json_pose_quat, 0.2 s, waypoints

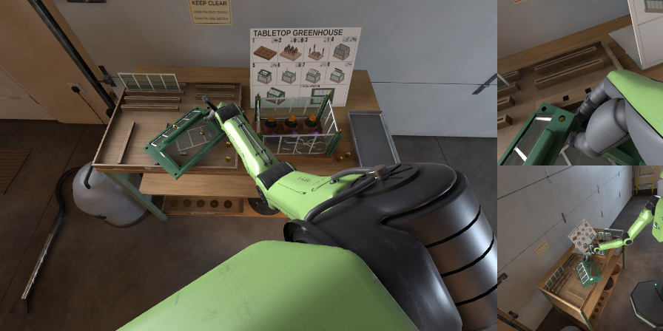R 694 -211 75, 50 50 -71, 50 -83 -23, 6, tips 16 36 124, 21 57 125, 4 57 125, -13 56 121. Base. Camera 107 -34 755, 42 -25 -87, -52 -85 0
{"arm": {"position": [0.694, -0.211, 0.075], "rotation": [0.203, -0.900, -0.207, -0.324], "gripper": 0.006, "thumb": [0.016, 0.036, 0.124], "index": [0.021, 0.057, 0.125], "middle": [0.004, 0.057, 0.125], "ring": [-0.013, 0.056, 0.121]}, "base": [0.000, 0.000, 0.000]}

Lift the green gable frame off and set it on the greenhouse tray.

{"arm": {"position": [0.693, -0.209, 0.075], "rotation": [0.203, -0.901, -0.206, -0.324], "thumb": [0.016, 0.035, 0.124], "index": [0.021, 0.058, 0.125], "middle": [0.004, 0.058, 0.125], "ring": [-0.013, 0.057, 0.121]}}
